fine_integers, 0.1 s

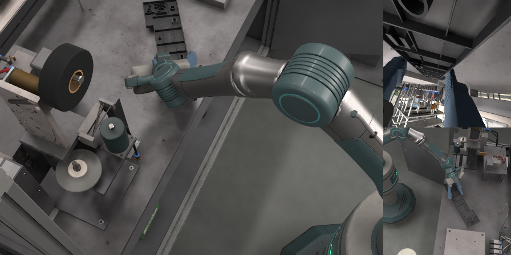R 761 -203 851, 48 -56 -67, 81 59 9, 79. Camera 329 428 1968, 22 -39 -89, -90 -43 -3
76076,-20348,85119,11005,20607,-3782,7885

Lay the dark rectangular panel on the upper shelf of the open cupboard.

76074,-20347,83321,10997,20611,-3798,7020
